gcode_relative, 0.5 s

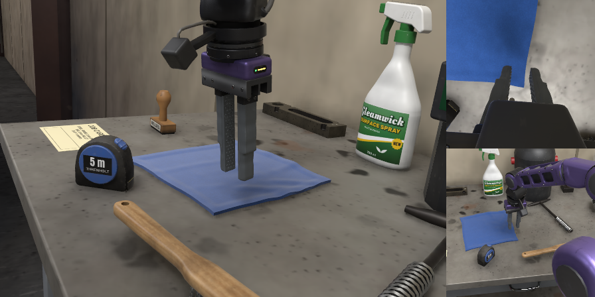R 526 278 57, 13 3 -99, 16 -99 -1, 23. Camera 232 -172 249, 49 81 -30, 86 -50 8

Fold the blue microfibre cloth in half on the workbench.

G91 G1 X2.3 Y0.9 Z-14.9
